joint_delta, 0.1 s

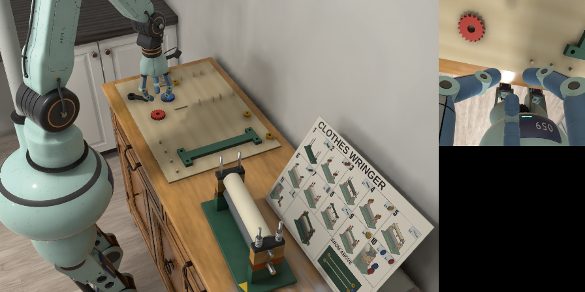R joints -23 11 131 -5 34 135, 329 132 164, 1 -2 -100, -31 -95 2, 28, tips 0 -22 146, 19 11 147, -19 11 147. Torso joints 322. Base. Camera -50 -1070 1061, 33 67 -67, 90 -44 1

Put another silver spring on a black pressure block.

R443568423512507557501t500500500i500500500m500500500 B500500500
